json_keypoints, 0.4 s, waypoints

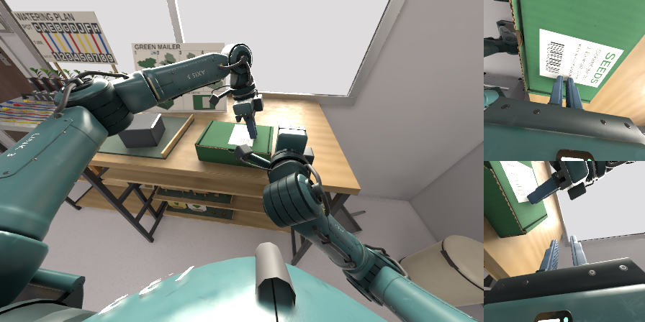R 449 -46 150, 99 -4 -14, 14 0 99, 24. L 548 37 83, -1 -24 -97, 100 -5 1, 8. Base. Head 8 43. Camera 110 12 369, 73 10 -68, 14 -99 0
{"right": {"points": [330.8, -40.9, 167.1, 446.4, -46.1, 128.7, 452.5, -46.1, 172.0]}, "left": {"points": [549.2, 66.1, 199.4, 562.2, 36.1, 83.1, 534.5, 37.5, 83.0]}, "base": [0.0, 0.0, 0.000], "head": [0.141, 0.750]}

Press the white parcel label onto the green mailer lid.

{"right": {"points": [333.8, -40.4, 166.4, 449.4, -45.7, 127.8, 455.5, -45.6, 171.1]}, "left": {"points": [551.7, 66.0, 194.6, 564.8, 36.4, 78.2, 535.7, 37.9, 78.1]}, "base": [0.2, 0.1, 0.000], "head": [0.138, 0.748]}
